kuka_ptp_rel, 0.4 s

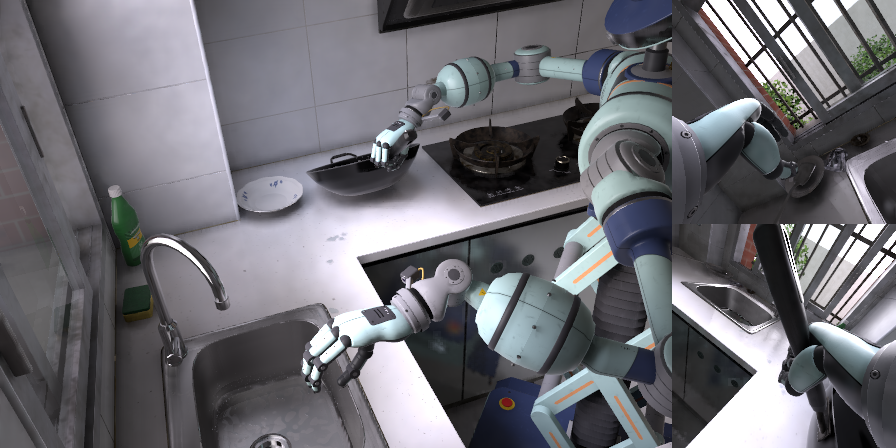R joints 80 37 -85 92 96 -39 -11, 596 -29 179, 2 27 -96, 50 83 24, 0, tips 19 52 103, 23 37 74, 6 36 87, -11 41 95. L joints -55 57 67 122 16 -62 61, 367 704 284, 34 49 -80, -51 -62 -59, 44, tips 15 -17 124, 21 -76 125, 4 -76 125, -13 -77 122. Torso joints 429. Camera 30 1192 939, 43 -71 -56, -88 -47 -9

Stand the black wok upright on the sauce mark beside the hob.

R: PTP_REL {A1 0.07, A2 -0.36, A3 -6.37, A4 6.26, A5 -17.35, A6 4.94, A7 12.12}
L: PTP_REL {A1 0.02, A2 -0.04, A3 -0.28, A4 -0.08, A5 -0.24, A6 0.15, A7 0.19}
SET_torso({t1 1.5})
